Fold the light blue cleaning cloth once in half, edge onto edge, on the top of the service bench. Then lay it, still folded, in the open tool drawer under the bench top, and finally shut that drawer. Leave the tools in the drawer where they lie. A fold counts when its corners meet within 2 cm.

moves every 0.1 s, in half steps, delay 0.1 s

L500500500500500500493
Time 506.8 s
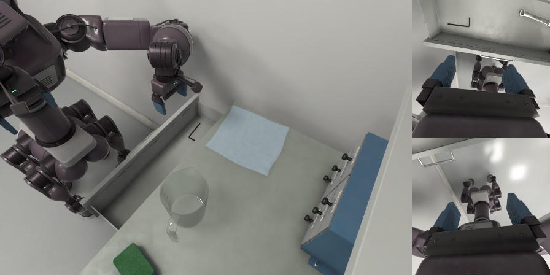C554 R391607346501600500441500419094e353600280 L469640391501600500441500419094e468627472

L513500494499500498500e502492499
L534500483497498495481e503478496
L557500471496498491500e504460491
L575498462494496487477e504448487
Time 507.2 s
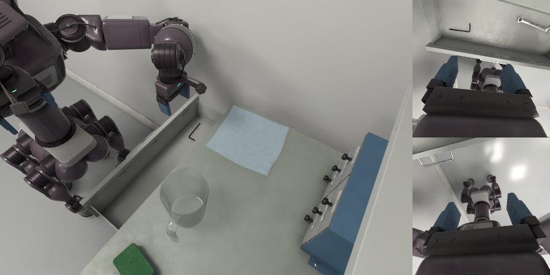C554 R391607346501600500441500419094e353600280 L476640388504600498442501419075e469622471

L587498459493496486500e505458475
L592498456493496486488e504482464
L593502454493496486500e504498455
L592500452492496484491
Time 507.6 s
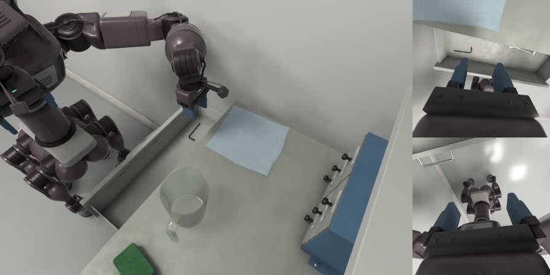C554 R391607346501600500441500419094e353600280 L495640378514599494445503417051e470617463

L589502451492496484500
L588508447492496484494
L582516441493496486500
L578522437493498486497
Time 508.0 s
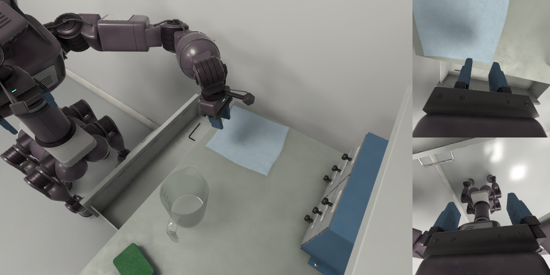C554 R391607346501600500441500419094e353600280 L516642365525596489448504415032e470618450

L574528434493498486500
L567534433493496486500
L558538433496496487500
L549536437496498488500
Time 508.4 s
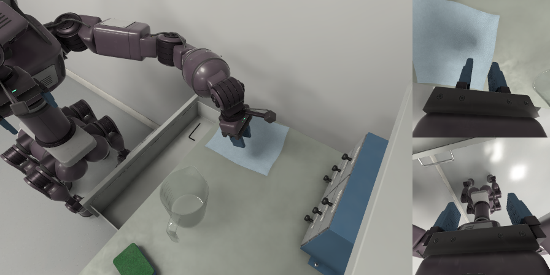C554 R391607346501600500441500419094e353600280 L530649351534593486450505414033e466619431

L536530451496498491500
L525522465
L514514479498500496500
hold
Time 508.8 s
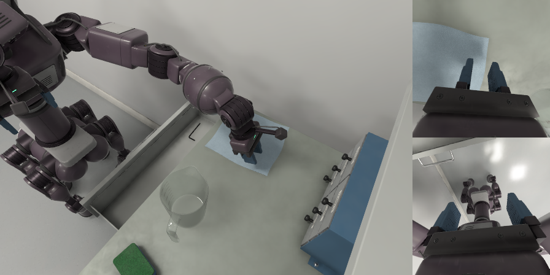C554 R391607346501600500441500419094e353600280 L535653344537592484451505413033e461619417

hold
hold
L501502497499500498500
L509508491497500495500
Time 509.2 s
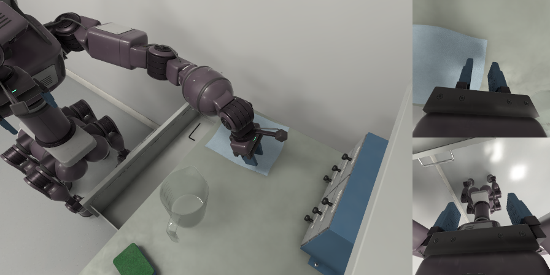C554 R391607346501600500441500419094e353600280 L535653344538591484451505413033e461619417

L515516486496500491500
L518524482493500490500
L519528484492500488500
L513526489
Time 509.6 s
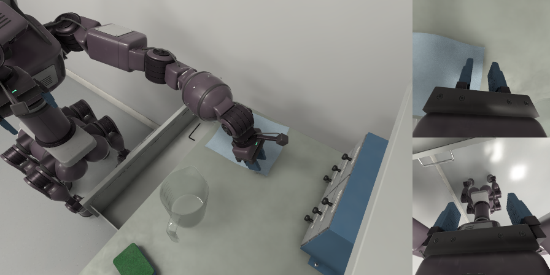C554 R391607346501600500441500419094e353600280 L539659340545587479451505413033e460622414

L504522494498500496500
hold
L501504502
hold
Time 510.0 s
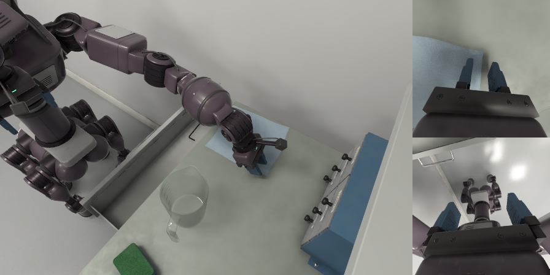C554 R391607346501600500441500419094e353600280 L539661340546586479451505413033e459623413

hold
hold
L500502500
L498502501502502499500
L498506501
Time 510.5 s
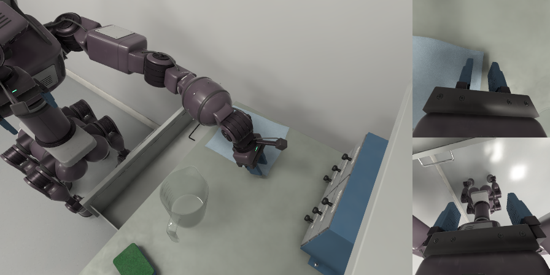C554 R391607346501600500441500419094e353600280 L539661340546586479451505413033e459623414

L501508502
L500510500
L500510500
L500510500
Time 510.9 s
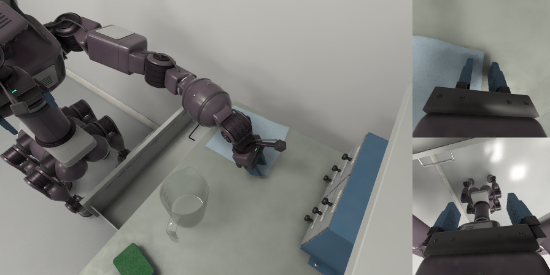C554 R391607346501600500441500419094e353600280 L539663340546586479450506413033e459625414

L500510500
L500510500
L500500500
hold
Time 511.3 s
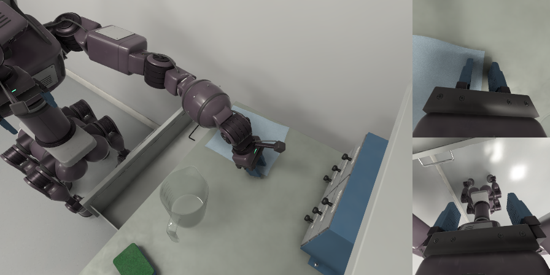C554 R391607346501600500441500419094e353600280 L539664340546586479450506413032e459625414

hold
hold
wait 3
L502502499
L502502499500500500468
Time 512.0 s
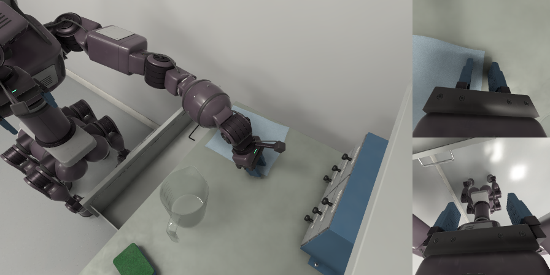C554 R391607346501600500441500419094e353600280 L539664340546586479450506413033e459625413

L502504499
hold
hold
hold
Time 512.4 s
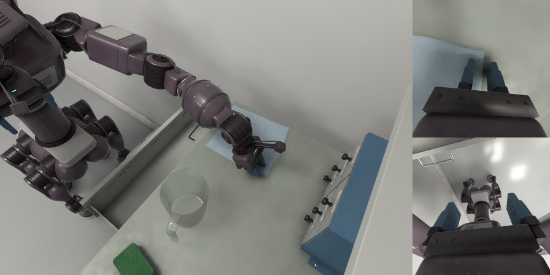C554 R391607346501600500441500419094e353600280 L539664340546586479450506413013e459625413

hold
hold
L501506497
hold
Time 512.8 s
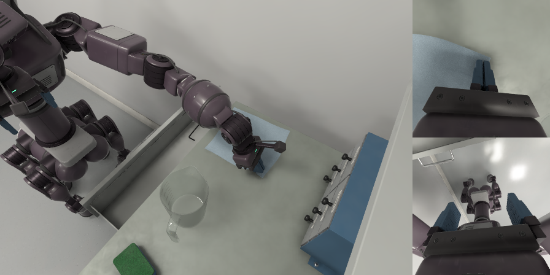C554 R391607346501600500441500419094e353600280 L540664340546586479450506413002e458625413

hold
hold
hold
L503484514493502504500
L505466533489502505500
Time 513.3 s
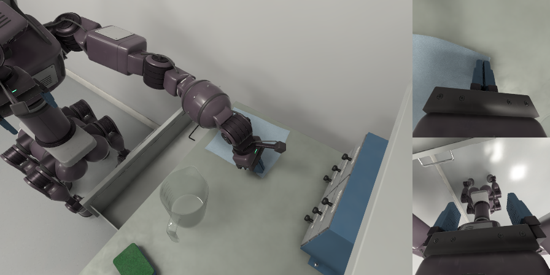C554 R391607346501600500441500419094e353600280 L539664340545587479450505414002e460625415

L511446557490502503500
R498498501 L512438568
L524440575497500499500
L538452575
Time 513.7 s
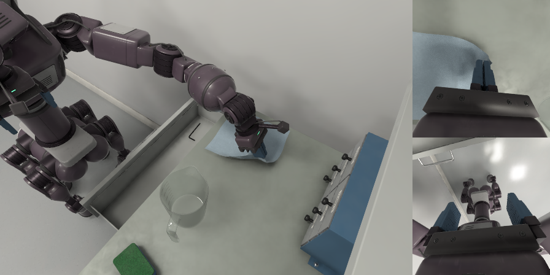C554 R391607346501600500441500419094e353600280 L543651355545586474449500414002e467623433

L550470573499500498500
L559486573
L563514569499500498500
L562538561
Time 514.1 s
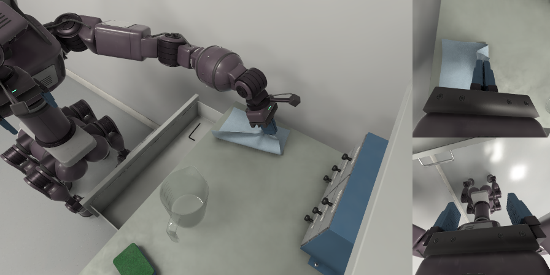C554 R391607346501600500441500419094e353600280 L555648371545585473449499414002e468621438

L551558553
L542562544
L528554533
L516540519
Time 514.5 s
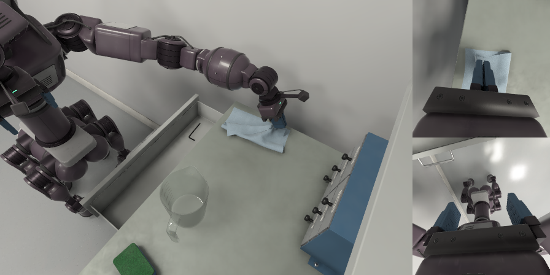C554 R391607346501600500441500419094e353600280 L564659380545585473449499414002e467623434

L507522510
hold
hold
hold
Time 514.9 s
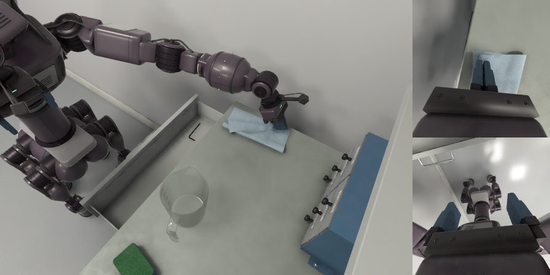C554 R391607346501600500441500419094e353600280 L565662382545585473449500414002e466623432

L500502500500500500518
hold
hold
hold
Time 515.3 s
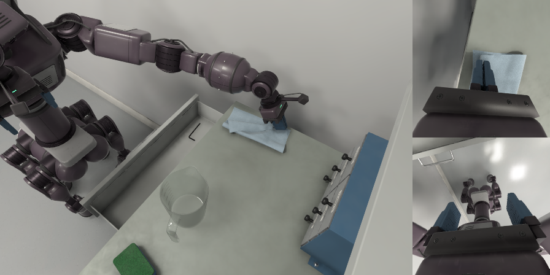C554 R391607346501600500441500419094e353600280 L565663382545585473449500414016e466624432

hold
hold
L502500504
L511500517
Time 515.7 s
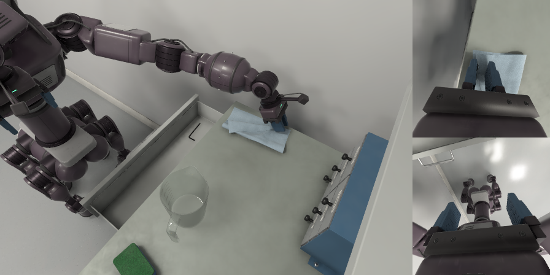C554 R391607346501600500441500419094e353600280 L566663382545585473449500414020e466624432

L518496531
L516484532
L511472526500498500497
L493460508502498504497
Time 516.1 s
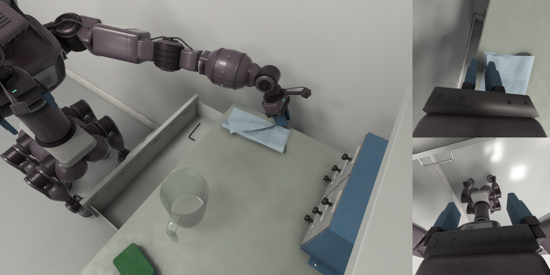C554 R391607346501600500441500419094e353600280 L569658388545585473450499414020e466619430

L470454488504498509494e514496555
L445472479508496516500e512498555
L417494468513494525496e509506545
L404518465514494529500e506514530
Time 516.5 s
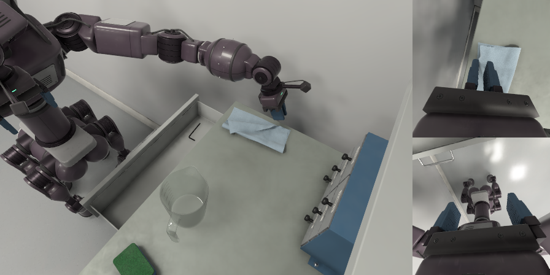C554 R391607346501600500441500419094e353600280 L557653384536591479452499412009e469619441

L403522463515494530500
L400514465515494530500
L397512464514494529491
L404516465514494529500
